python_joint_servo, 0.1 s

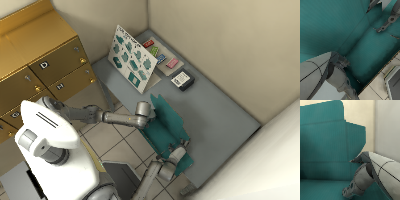R joints -11 8 -22 102 8 -18 39, 540 -118 835, 42 61 -67, 90 -24 35, 90, tips 12 12 135, 23 111 135, 6 124 134, -13 131 125. L joints 19 14 -45 110 11 -109 37, 467 98 873, -40 25 -88, -88 15 45, 100, tips 9 6 134, 24 -108 136, 7 -112 135, -7 -112 131. Torso joints 855. Base. Camera 184 -332 2146, 29 37 -89, 76 -65 -2
right.servo_j([-0.188, 0.137, -0.386, 1.778, 0.138, -0.315, 0.681])
right.gripper.move(0.090)
right.move_thumb(0.012, 0.012, 0.135)
right.move_index(0.023, 0.111, 0.135)
right.move_middle(0.006, 0.124, 0.134)
right.move_ring(-0.013, 0.131, 0.125)
left.servo_j([0.336, 0.241, -0.779, 1.922, 0.189, -1.909, 0.646])
left.gripper.move(0.100)
left.move_thumb(0.009, 0.006, 0.134)
left.move_index(0.024, -0.108, 0.136)
left.move_middle(0.007, -0.112, 0.135)
left.move_ring(-0.007, -0.112, 0.131)
torso.move(0.855)
base.move(0.000, 0.000, 0.000)

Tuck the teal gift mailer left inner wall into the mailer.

right.servo_j([-0.189, 0.145, -0.392, 1.746, 0.132, -0.279, 0.657])
right.gripper.move(0.104)
right.move_thumb(0.009, -0.009, 0.132)
right.move_index(0.024, 0.113, 0.135)
right.move_ring(-0.013, 0.132, 0.125)
left.servo_j([0.365, 0.250, -0.764, 1.896, 0.213, -1.893, 0.614])
left.gripper.move(0.086)
left.move_thumb(0.009, 0.001, 0.135)
left.move_index(0.024, -0.106, 0.136)
left.move_middle(0.007, -0.109, 0.136)
left.move_ring(-0.011, -0.112, 0.131)
torso.move(0.854)
base.move(0.000, 0.000, -0.001)
